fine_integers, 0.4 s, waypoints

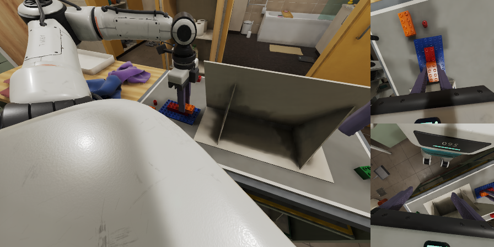R 303 -32 317, 0 0 -100, 1 100 0, 128. L 349 398 56, 1 1 -100, 87 49 1, 30. Base. Head 54 49. Camera 115 63 414, 38 54 -75, 81 -58 0
30343,-3195,31653,-107,-31410,-75,12800,34939,39758,5570,15826,27126,140,3044,0,0,0,9506,8508

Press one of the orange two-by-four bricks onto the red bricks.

30333,-3191,31652,-103,-31410,-69,12800,34927,39772,5785,15820,27121,77,2047,-3,4,1,9483,8506
